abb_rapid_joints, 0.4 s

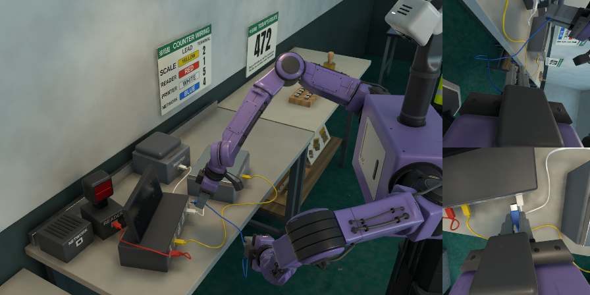R joints 113 13 37 87 -69 -47 86, 602 -119 101, 34 -4 -94, -11 -99 0, 16. L joints 100 30 29 113 116 -39 -116, 439 20 68, 35 -84 -42, -8 -47 88, 7. Torso joints 847. Base. Camera 466 991 992, 5 -85 -52, -100 -7 1
T_ROB_R: MoveAbsJ [113.5,12.9,36.8,86.9,-69.3,-46.7,86.4], vmax, fine, tool0;
T_ROB_R: g_MoveTo 15.9;
T_ROB_L: MoveAbsJ [100.4,30.2,28.6,113.0,116.2,-38.7,-115.8], vmax, fine, tool0;
T_ROB_L: g_MoveTo 6.9;
Set_torso [847.3];
Set_base [0.0,0.0,0.0];

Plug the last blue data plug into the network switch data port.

T_ROB_R: MoveAbsJ [105.4,5.8,37.2,77.7,-70.3,-45.6,88.5], vmax, fine, tool0;
T_ROB_R: g_MoveTo 0.4;
T_ROB_L: MoveAbsJ [100.3,30.1,28.7,113.1,116.3,-38.7,-116.0], vmax, fine, tool0;
T_ROB_L: g_MoveTo 0.0;
Set_base [-0.1,0.0,0.0];
